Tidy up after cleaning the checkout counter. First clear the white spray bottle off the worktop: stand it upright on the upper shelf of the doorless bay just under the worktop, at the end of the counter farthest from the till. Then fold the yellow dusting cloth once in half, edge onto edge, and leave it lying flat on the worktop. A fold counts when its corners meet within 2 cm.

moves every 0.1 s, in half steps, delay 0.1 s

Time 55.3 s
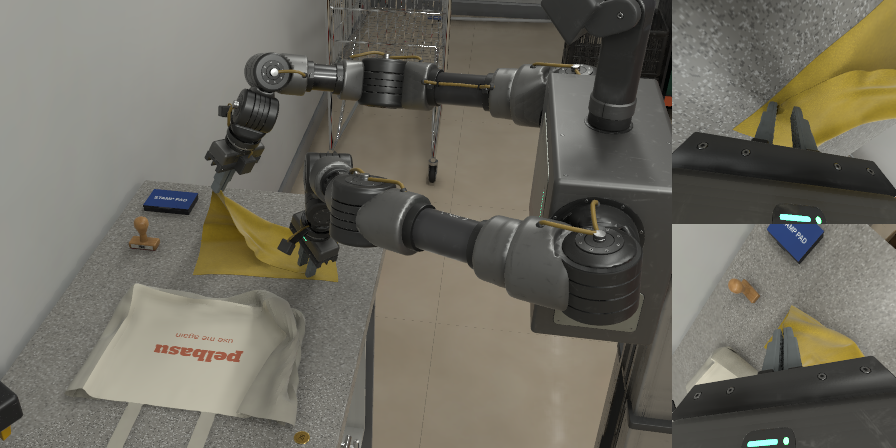C535 R433740613456589513564521574002e520685625 L480773588481594528447466578017e508686512

L506502493
L504502494
hold
hold
hold
R498500501 L504488505504502503500
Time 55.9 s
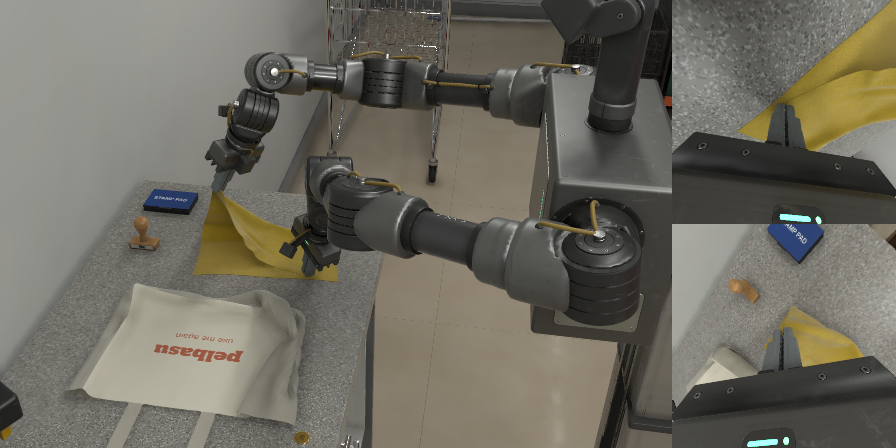C535 R433739613456589513564521574002e520685625 L481773586481594528447466578001e507687510

R497498504500498500500 L507474510506506504500
R494496505 L513452518511510508500
R493494508501496502500 L519436526513512509500
R490494511503496501500 L524422533517514512500
R491494513504494503500 L523418535518516514500
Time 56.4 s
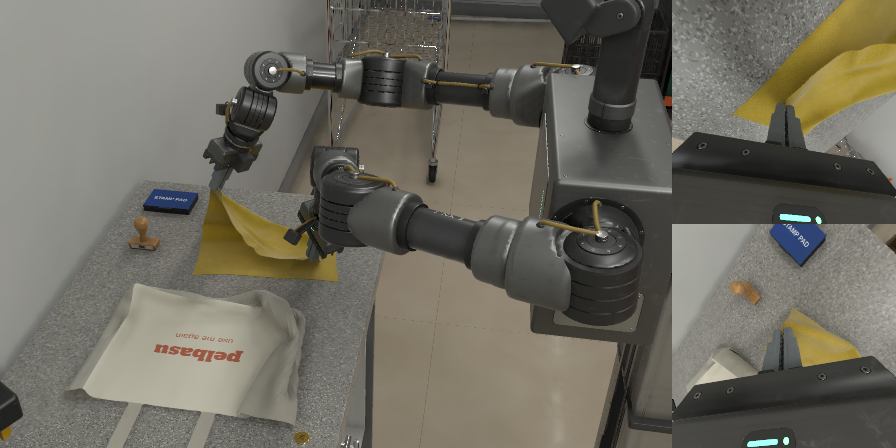C535 R432739614455589512562521575002e520684625 L484764590478591536454458578001e504683507

R490494511 L527418543520518515500
R491496513501494502500 L525422548520518515500
R488496512501494502500 L529430557521520517500
R489494514 L530434563521520517500
R489494514501496502500 L534438566523520516500
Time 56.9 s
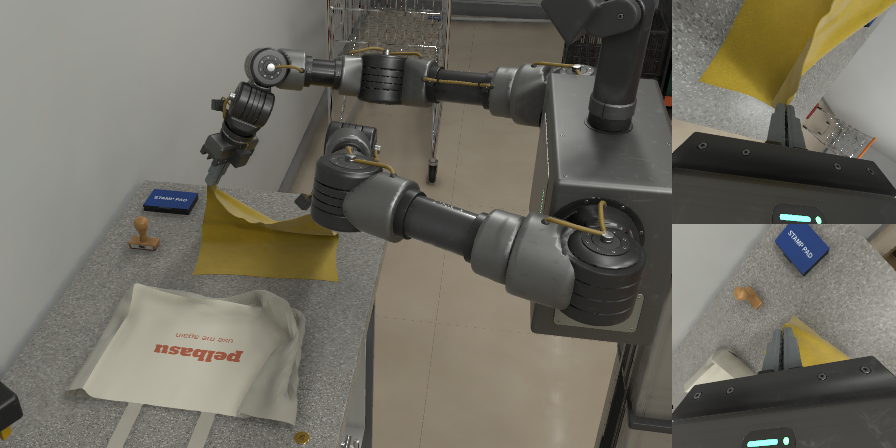C535 R429738618454588511558521578002e520683625 L490745601474580554472440575001e502673505

R490494511501496502500 L529442561523518516500
R493496508501496502500 L522456547517514512500
R494496505 L515468531511510510500
R497498504501498502500 L508484516
hold
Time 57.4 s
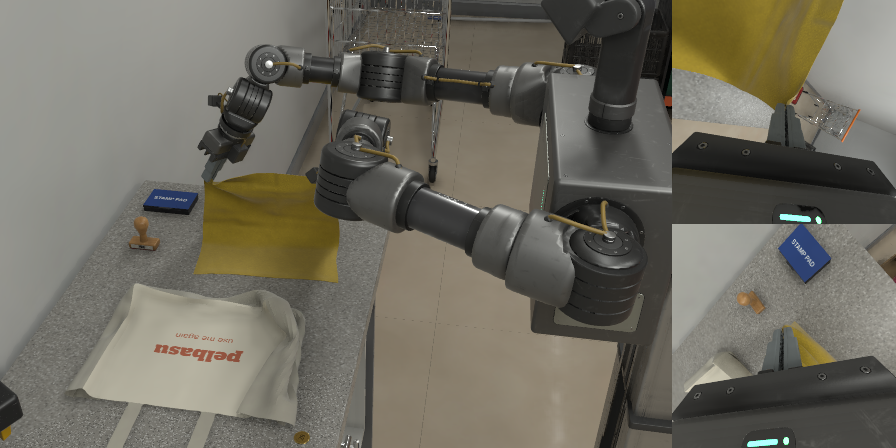C535 R427737620452587511556521580002e520681625 L496734613473569567488428569001e503670507

hold
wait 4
L500498500
hold
hold
R501506488 L500508487499500498500e492510488
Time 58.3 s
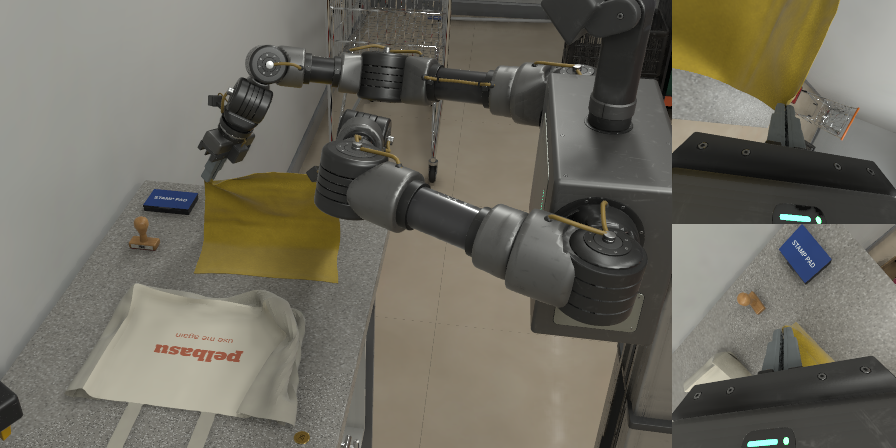C535 R427737620452587511556521580002e520682626 L496734614473569568488428568001e503670507

R503514479 L501516471e483514477
R502526462498500501500 L500526453496496495500e479516470
R501532451496500502500 L499532443491492495500
R502540444495500503500 L501540442488490493500
R504546452495502504500 L502546448485490492500
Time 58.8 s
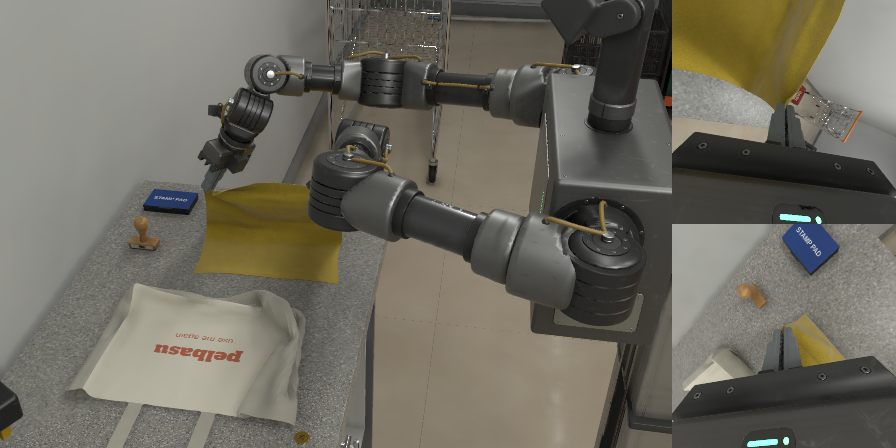C535 R428741614452587510555522580002e520685624 L496738606473571565485430570001e500672502

R502552462495500504500 L502554462484488490500
R500556471495500504500 L500558471484488490500
R499556474495500504500 L499558474487488491500
R500554471495500504500 L500552471487490491500
R499548465495500504500 L498548468489488490500
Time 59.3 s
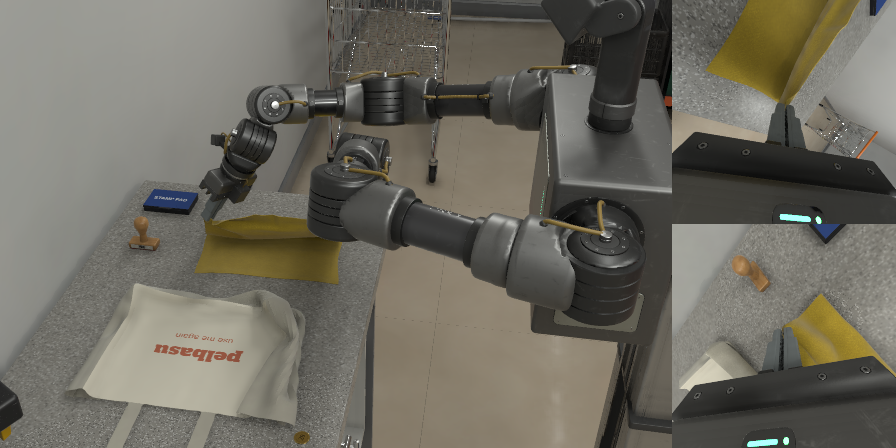C535 R428753605449586507555527579002e521695623 L496751597474580553473441576001e500677502

R498544463495500504500 L499544465489490490500
R498536468 L498538468489490492500
R500528476497500504500 L499528474492494493500
R498514487 L499516485496496495500
R500506496
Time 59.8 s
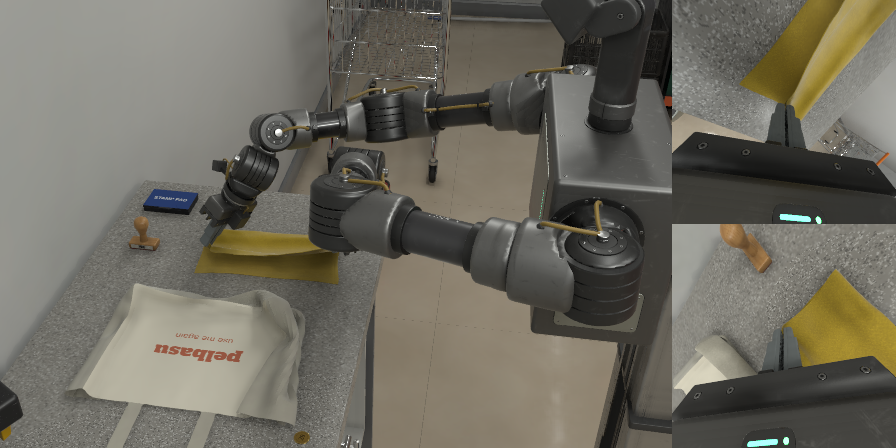C535 R427763597446584504554531578002e522702620 L495761590476586544463450578001e500681502

hold
hold
hold
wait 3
R502482510502500499500 L502482508509502505500
R501466521503500496500 L502464519519506511500
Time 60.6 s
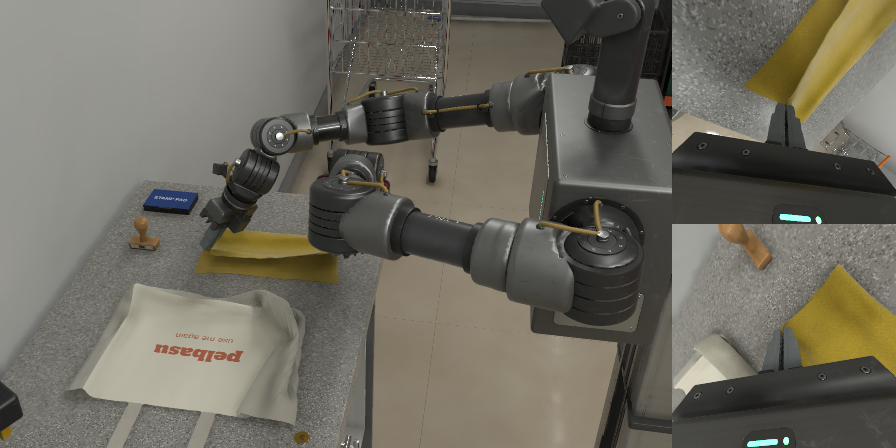C535 R427764597446584504554531578002e522702620 L495762589476587543462451578001e500681501

R502446532505500496500 L501446526527508516500
R504442536505500496500 L501438530533510518500
R503436539506500495500 L502434532535512519500
R503436539506500495500 L503432534535512517500
R502434541506500495500 L501430535527512514500
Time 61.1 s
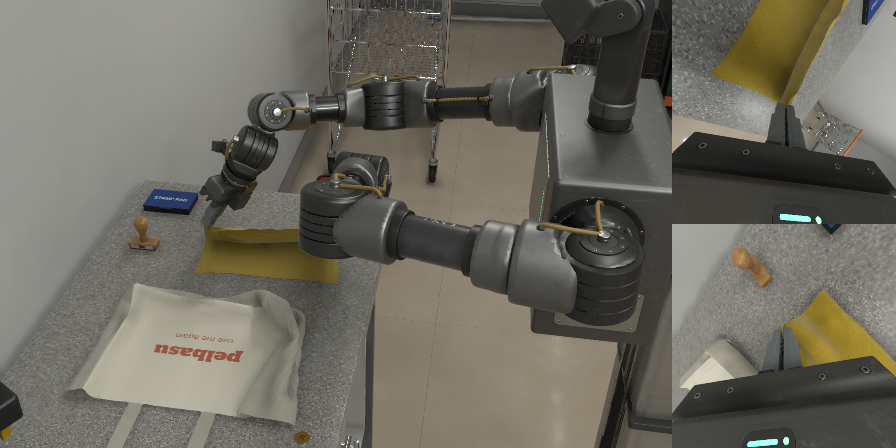C535 R428753604448585507555527579002e521695623 L496750595471573562474431568001e496679495

R502436541506500495500 L501430535519514511500
R501446530 L500440524512512507500
R502464513503500496500 L501460506
R499498483499500498500 L499492479500498500500
R496524460496500502500 L500522458496492495500
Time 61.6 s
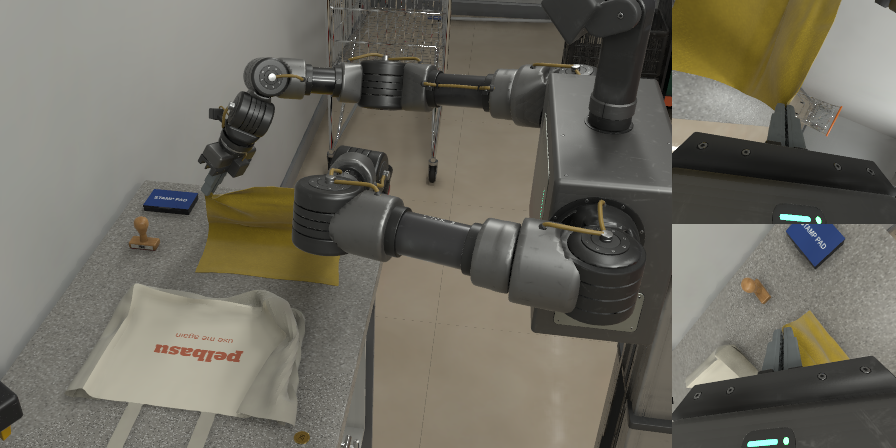C535 R428740612451587510556522580002e519685624 L496735601471560575486420558001e495675491

R498550450495500504500 L498548450493488494500
R499558456494500507500 L496560455492484493500
R498564463494500505500 L499566465492484493500
R499564470494500505500 L499564470492484493500
R498562468494500505500 L500562467492486493500
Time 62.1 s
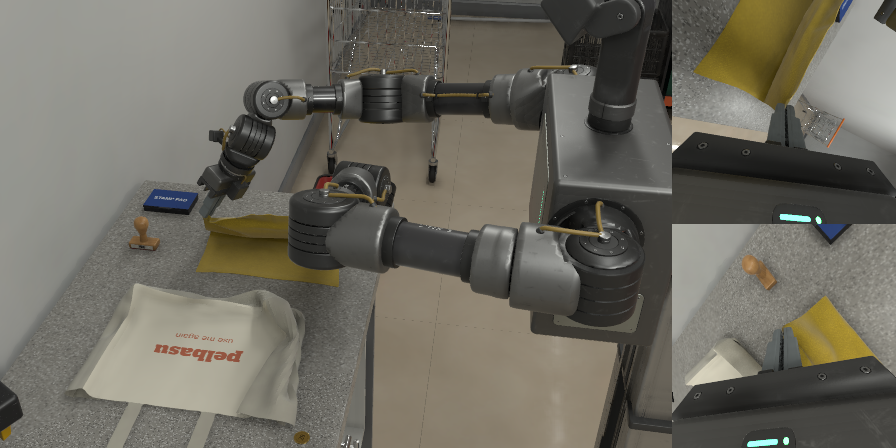C535 R428750602449586507555527579002e520693622 L495745591467565569476424561001e494679488

R500558467494500507500 L499558465492486493500
R498550468 L498550468495488494500
R499542474497500504500 L497542475496490495500
R499524485 L499526485
R501512493
